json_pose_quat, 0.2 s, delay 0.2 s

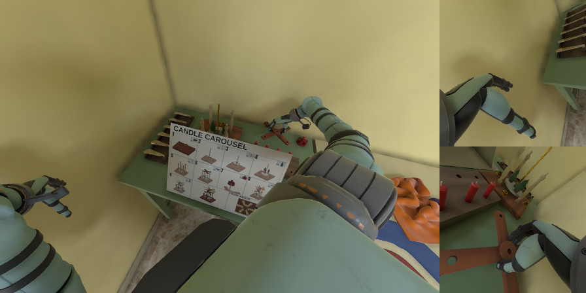R 290 -673 63, 0 0 -100, 85 52 0, 42, tips 13 9 104, 20 63 105, 6 63 106. L 440 154 227, 0 0 -100, -100 0 0, 81, tips 13 10 103, 18 -89 104, 3 -90 105. Base. Head -41 49. Camera 84 -55 627, 45 -43 -78, -66 -75 4
{"right": {"position": [0.290, -0.673, 0.063], "rotation": [0.000, -0.490, -0.872, 0.002], "gripper": 0.042, "thumb": [0.013, 0.009, 0.104], "index": [0.020, 0.063, 0.105], "middle": [0.006, 0.063, 0.106]}, "left": {"position": [0.440, 0.154, 0.227], "rotation": [0.000, 0.707, -0.707, -0.002], "gripper": 0.081, "thumb": [0.013, 0.010, 0.103], "index": [0.018, -0.089, 0.104], "middle": [0.003, -0.090, 0.105]}, "base": [0.000, 0.000, 0.000], "head": [-0.719, 0.850]}

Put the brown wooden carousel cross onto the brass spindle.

{"right": {"position": [0.347, -0.639, 0.139], "rotation": [0.000, -0.489, -0.872, 0.000], "gripper": 0.027, "thumb": [0.014, 0.017, 0.104], "index": [0.020, 0.059, 0.104], "middle": [0.005, 0.059, 0.105]}, "left": {"position": [0.441, 0.154, 0.227], "rotation": [0.000, 0.707, -0.707, -0.001]}}
